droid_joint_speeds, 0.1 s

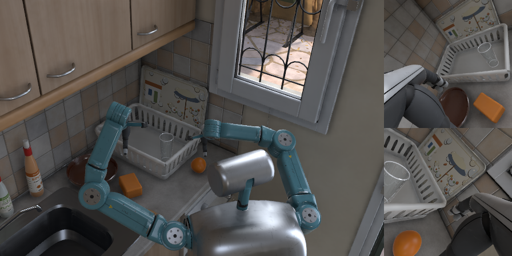R joints 132 3 -89 81 -110 94 -95, 589 26 1083, 16 -3 -99, 97 -17 16, 96, tips 15 -12 123, 21 106 124, 4 106 125. L joints 148 61 -71 90 93 -115 30, 442 378 1240, 0 0 -100, -100 0 0, 96, tips 15 12 123, 21 -106 124, 4 -106 125. Torso joints 180. Camera -846 409 2208, 80 -18 -57, -19 -98 4

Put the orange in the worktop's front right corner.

[-0.32, -0.15, -0.37, 0.04, -0.41, -0.17, 0.41, 0.00, 0.000, 0.000, 0.000, 0.000, 0.000, 0.000, 0.000, 0.000, 0.000, 0.00, 0.01, 0.00, 0.00, 0.00, 0.00, 0.00, 0.00, 0.000, 0.000, 0.000, 0.000, 0.000, 0.000, 0.000, 0.000, 0.000, 0.000]
